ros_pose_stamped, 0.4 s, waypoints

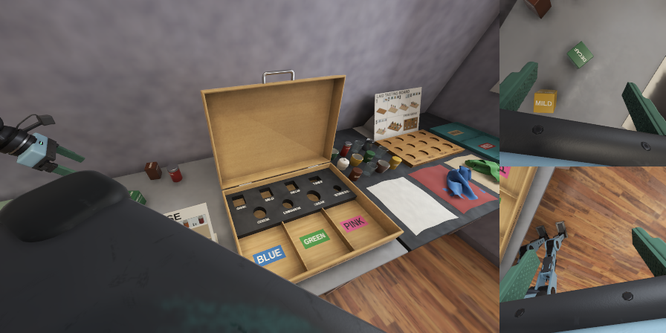R 409 -434 1237, 0 0 -100, 0 -100 0, 110. L 202 704 1076, 41 -19 -89, -42 -91 0, 101. Base. Head 26 43. Camera 87 36 1447, 66 32 -68, 43 -90 0
right_pose: {position: {x: 0.4090, y: -0.4344, z: 1.2373}, orientation: {x: -1.000, y: 0.000, z: 0.000, w: 0.001}}
right_gripper: {position: 0.1100}
left_pose: {position: {x: 0.2021, y: 0.7037, z: 1.0763}, orientation: {x: 0.951, y: -0.208, z: 0.225, w: 0.051}}
left_gripper: {position: 0.1010}
base: {forward: 0.0000, left: 0.0000, turn_left: 0.000}
head: {pan: 0.449, tilt: 0.751}

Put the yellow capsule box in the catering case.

right_pose: {position: {x: 0.4093, y: -0.4340, z: 1.2376}, orientation: {x: -1.000, y: 0.000, z: 0.000, w: 0.000}}
left_pose: {position: {x: 0.1750, y: 0.7605, z: 0.9878}, orientation: {x: 0.981, y: -0.175, z: 0.085, w: 0.018}}
left_gripper: {position: 0.0920}
base: {forward: 0.0002, left: 0.0000, turn_left: 0.000}
head: {pan: 0.448, tilt: 0.752}
